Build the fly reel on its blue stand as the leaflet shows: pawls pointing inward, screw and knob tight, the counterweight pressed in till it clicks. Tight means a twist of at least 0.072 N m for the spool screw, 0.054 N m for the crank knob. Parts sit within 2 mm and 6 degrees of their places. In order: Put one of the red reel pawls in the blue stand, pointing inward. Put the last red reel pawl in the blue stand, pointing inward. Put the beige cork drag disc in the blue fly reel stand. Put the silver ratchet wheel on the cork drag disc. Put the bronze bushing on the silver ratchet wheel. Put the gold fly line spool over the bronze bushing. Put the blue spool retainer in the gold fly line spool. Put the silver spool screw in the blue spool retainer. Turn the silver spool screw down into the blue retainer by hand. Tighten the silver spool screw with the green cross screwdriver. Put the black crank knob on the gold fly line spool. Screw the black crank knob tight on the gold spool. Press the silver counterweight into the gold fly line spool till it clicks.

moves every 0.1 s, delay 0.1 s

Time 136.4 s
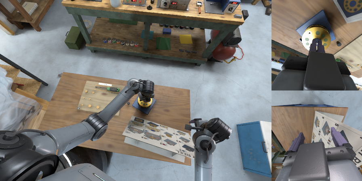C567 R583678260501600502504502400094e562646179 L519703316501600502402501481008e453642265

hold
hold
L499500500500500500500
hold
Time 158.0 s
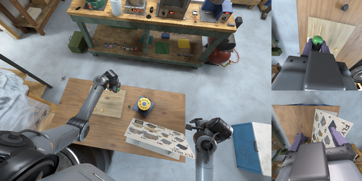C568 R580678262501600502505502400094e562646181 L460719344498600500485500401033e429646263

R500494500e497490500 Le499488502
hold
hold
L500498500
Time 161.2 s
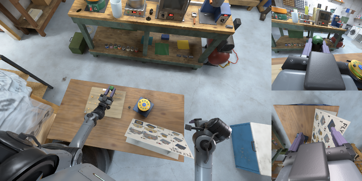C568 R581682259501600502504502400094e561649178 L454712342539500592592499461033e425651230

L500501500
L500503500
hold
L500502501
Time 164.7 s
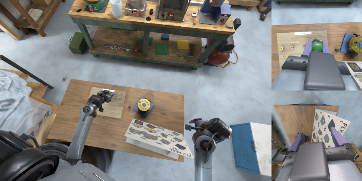C568 R581682259501600502504502400094e561649178 L451719335521583551592500462032e428650219

L500506497482500507500
L500506497482500507500
L501506499482500507500
L504503508482500507500
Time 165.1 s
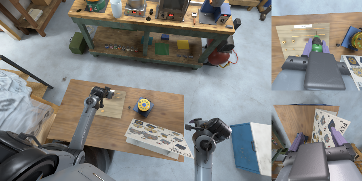C568 R581682259501600502504502400094e561649178 L451720335512595530593500462032e428651228

L508502516481500507500
L510503522481500508500
L510504520484501507500
L505506510491500503500
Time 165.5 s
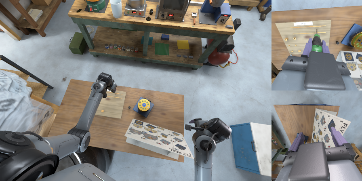C568 R581683260501600502505502400094e562650178 L454720343501600503593500463032e432652249

L501506501
hold
hold
hold
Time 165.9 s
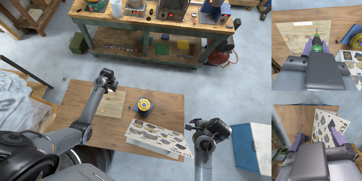C568 R581682259501600502504502400094e561649178 L455719345499600498593500462032e433650257

L501496497500500500504
L502486496
L507474496501496500500
L514468494500492500500
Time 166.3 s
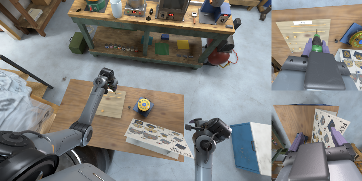C568 R581682259501600502504501400094e561649178 L455715344499600499593500463032e434650256

L526471488500489500500
L535477485500485500500
L542482483500483500500
L545484483500483500500
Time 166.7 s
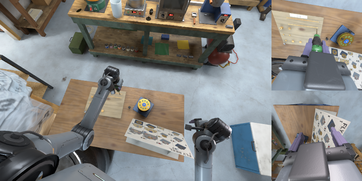C568 R581682259501600502504501400094e561649178 L468703339499600499598500482032e436651252

L547485481500483500500
L548487480500482500500
L548490479500482500500
L546493480500483500500
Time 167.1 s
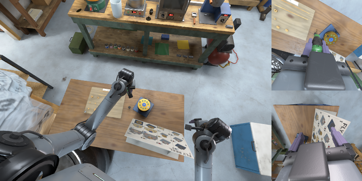C568 R581682259501600501504501400094e561649178 L488697330499600499600501509032e438651253

L546497480500483500500
L545501481500484500500
L536503484500488500500
L526503489500493500500
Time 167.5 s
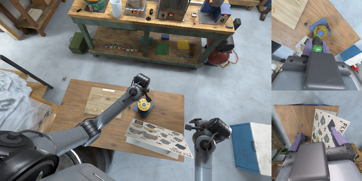C568 R581682259501600502504501400094e561649178 L508696321499600499594502533032e443649257

L517503493500496499500
L511502496
L506501498
L503501499
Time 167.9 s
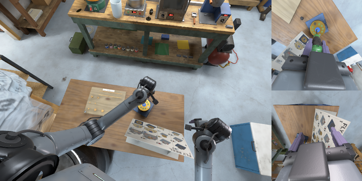C568 R581682259501600502504501400094e561649178 L514697318499600499592501539032e448648258

hold
L500500500
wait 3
L501500500
L501502499
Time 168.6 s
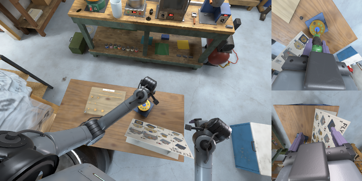C568 R581682259501600502504502400094e561649178 L515698318499600499592501538032e448648258

L501503499
L501503499
L501503499
L501503499
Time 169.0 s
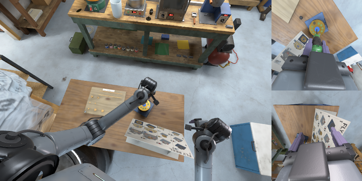C568 R581682259501600502504502400094e561649178 L515699318499600499592501538032e449648258

L501503499
hold
L501501500
L500502500
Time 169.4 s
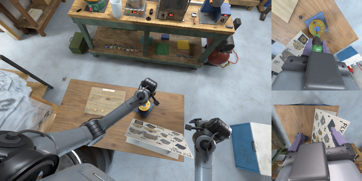C568 R581682259501600502504502400094e561649178 L516700317499600499592501538032e449648258

hold
L500500500
hold
hold
hold
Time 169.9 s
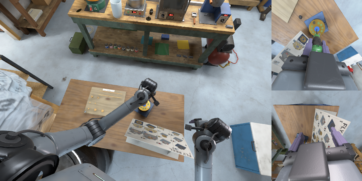C568 R581682259501600502504502400094e561649178 L516700317500600499592501538032e449648257

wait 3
L500500500500501501500
L500501500500503501500
L499502500500505500500
L499503500500507500500
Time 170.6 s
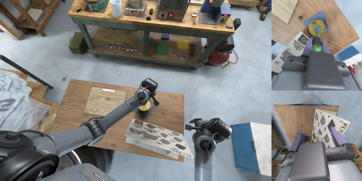C568 R581682259501600502504502400094e561649178 L516700317499600499594501535032e449648258

L499503500501509500500
L499503500501512500500
L499503500500513500500
L500502500501514501500
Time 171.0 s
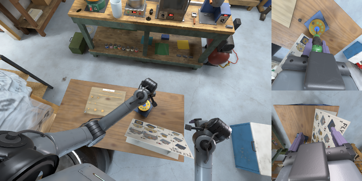C568 R581682259501600502504502400094e561649178 L516700317499600499598501520032e449648257

L500502500501514501500
L499502500501514500500
L499502500501514500500
L499502501501514500500
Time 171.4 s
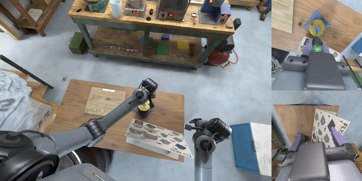C568 R581682259501600502504502400094e561649178 L517700317499600499600501499032e449648257

L499502501500513500500
L500502500501513500500
L500502500501514500500
L499503501501514500500
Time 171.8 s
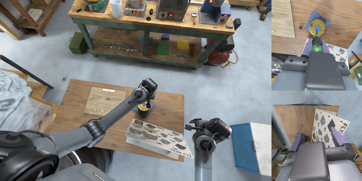C568 R581682259501600502504502400094e561649178 L517700317498600499598501479032e449648256

L500502501501514500500
L500502500501514500500
L500502500501514500500
L499503500501513500500
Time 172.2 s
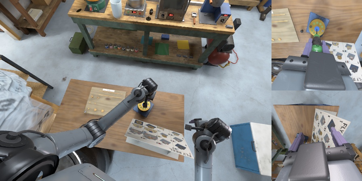C568 R581682259501600502504502400094e561649178 L517700318498600499591501459032e449648256

L500502501501513500500
L499502501501514500500
L500502500501514499500
L500502500502514499500
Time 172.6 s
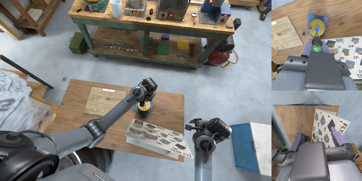C568 R581682259501600502504502400094e561649178 L517700318498600499581501441032e450648256

L500502501501514500500
L500502501501513500500
L500502501501513500500
L500502501501514499500
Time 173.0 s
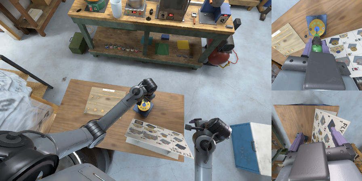C568 R581682259501600502504502400094e561649178 L518701317498600500567501426032e450648256

L500502501501514499500
L500502500502514499500
L500502501501512499500
L501502501501508499500
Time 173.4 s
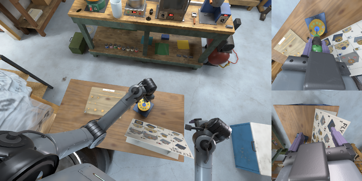C568 R581682259501600502504502400094e561649178 L518701317498600500551501414032e450648255

L501502500502506500500
L501502500502506499500
L500500500500499500500
hold
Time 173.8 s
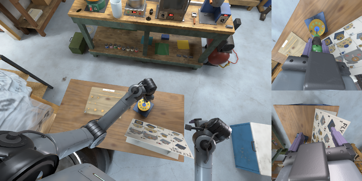C568 R581682259501600502504502400094e561649178 L518701317498600500544501410032e450648256

hold
hold
hold
hold
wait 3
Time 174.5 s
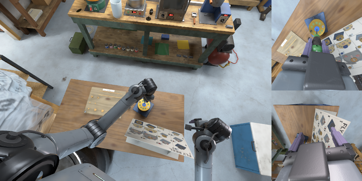C568 R581682259501600502504502400094e561649178 L518701317498600500546501411032e450648256

Le496501499
hold
L499497500
L498490501
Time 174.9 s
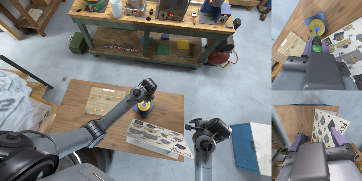C568 R581682259501600502504502400094e561649178 L518701317498600500546501411032e449648256

L491486503e495501500
L478488508500502500500e488503498
L465492512500505500500e484504494
L455494515500508500500e482505491
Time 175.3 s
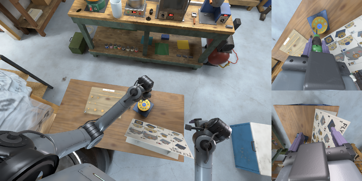C568 R581682259501600502504502400094e561649178 L511696319498600500544501410032e447649255

L451495515500509500500e483504490
L451496515500509500500
L451496515500509500500
L451496515500510501500
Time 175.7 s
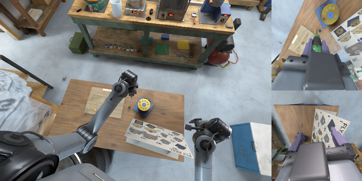C568 R581682259501600502504502400094e561649178 L490694326499600500532500405032e440651250

L452496515500510501500
L453495516500509500500
L454495515500509500500
L454495516500510500500
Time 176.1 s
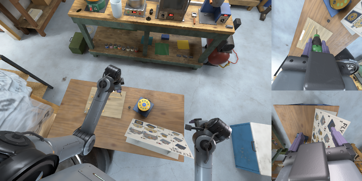C568 R581682259501600502504502400094e561649178 L469692333499600500517500402032e437651247

L453495517500510500500
L452495516500509501500
L452494516501509501500
L451494516501510500500
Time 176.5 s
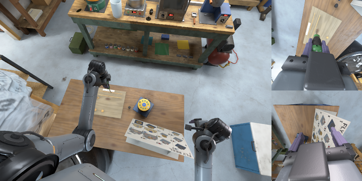C568 R581682259501600502504502400094e561649178 L448689339499600500502500400032e438651250

L452494516500509500500
L454493516500508500500
L460494514500507500500e489497517
L470495511500505501500e489498513
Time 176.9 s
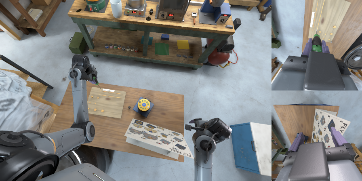C568 R581682259501600502504502400094e561649178 L427687346500600501489501401032e437650257

L479496507e493498509
L487497504e496498505
L492499502
L495500501
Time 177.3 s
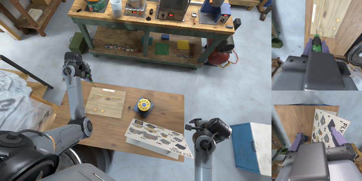C568 R581682259501600502504502400094e561649178 L419685349499600500486500401032e433649262

L497499501
hold
hold
L500500500
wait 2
R500501500 L500501500
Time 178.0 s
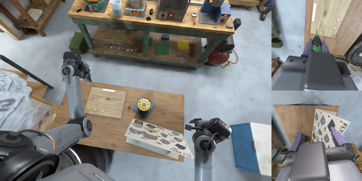C568 R581682259501600502504502400094e561649178 L418685349499600500486500401032e433649262

R500506500e500506500 L500506500e501507500
R500513500e501514500 L500513500e501514500
R500519500e500519500 L500519500e500520500
R500523500e498521500 L500523500e499521499
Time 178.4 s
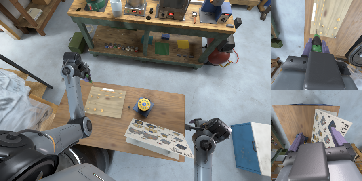C568 R584682252501600502504501400094e564647171 L421685343499600500485500401032e436647256

R500525500e497521499 L500525500e499521499
R500523500e499520500 L500522500e500520499
R500520500e500520500 L500519500e501520500
R500520500e500520500 L500520500e500520500
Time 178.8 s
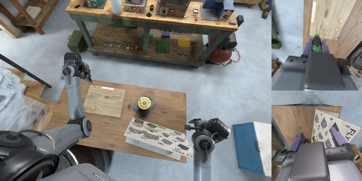C568 R578688262501600502504502400094e557652181 L415691353499600501485500401032e430652265

R500520500e500520500 L500520500e500520500
R500519500e500520500 L500519500e500520500
R500519500e501520500 L500518500e500520500
R499520500e500520500 L500519500e500520500
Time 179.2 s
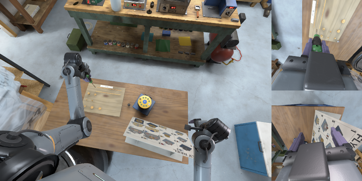C568 R582684260501600502505502400094e562649179 L419688349499600500486500401032e434648262

R500520500e500520500 L500519500e500520500
R500517500e502520500 L500517500e501520501
R500512500e504518500 L500512500e502518501
Re503510500 L500505501e501510501
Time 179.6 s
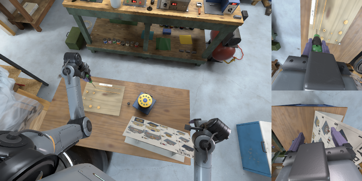C568 R580683254501600502505502400094e560648173 L416686344499600500486500401032e432648257

hold
hold
hold
hold
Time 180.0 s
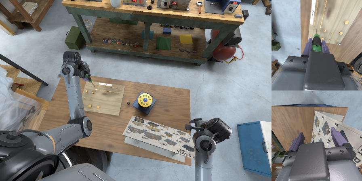C567 R582678260501600502504502400094e563646179 L419681351499600501486500401032e434645264

L500501500
L500502500
L500503499
L500503499
L500503500
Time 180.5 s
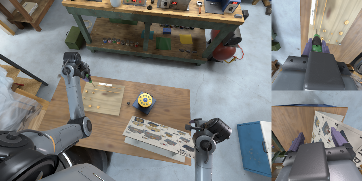C567 R582678260501600502504502400094e563646179 L419682350499600500486500401032e434645263

L500502501
L500502501
L500502500
L500500500
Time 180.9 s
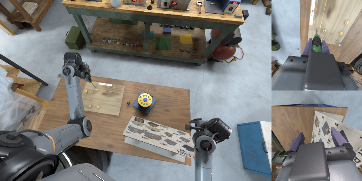C567 R582678260501600502504502400094e563646179 L419683351499600500486500401032e434645263

hold
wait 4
L500501500500500500506
L501501500
L504502500
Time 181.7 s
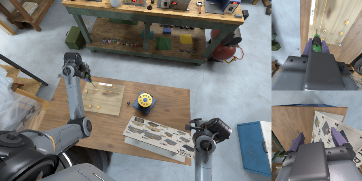C567 R582678260501600502504502400094e563646179 L419683351499600500486500401032e434645263

L509502499
L515503498
L518503496
L520505496
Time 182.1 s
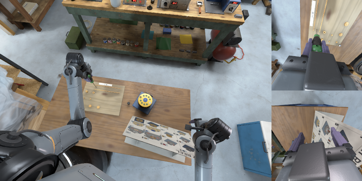C567 R582678260501600502504502400094e563646179 L423683350498600501486500401032e434646262

L522507496
L524509495
L525512494
L525515494
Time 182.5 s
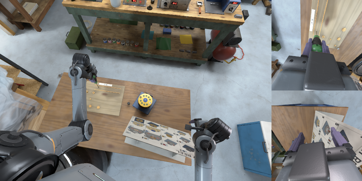C568 R580679254501600502504502400094e561647173 L429685343498600501486500401032e434647254

L525517494
L525520494
L524524493
L523525493
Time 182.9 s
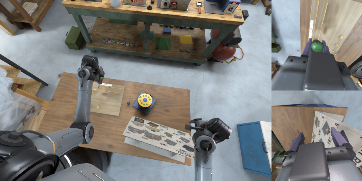C568 R580679254501600502504502400094e561647173 L440689342498600501486500401032e435647252

L523525494
L523524496500500499500
L521524496
L518524497
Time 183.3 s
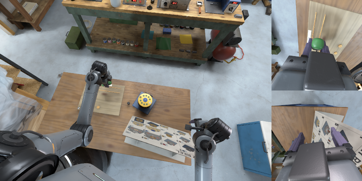C567 R582678260501600502504502400094e563646179 L452698346497600501486500401032e436647256

L516526497
L514527497
L511525497
L508522499
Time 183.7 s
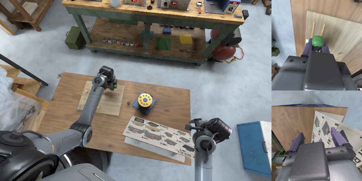C567 R582678260501600502504502400094e563646179 L459709344497600500486500401032e435647257

L506520499
L504516500
L503513500
L502509500
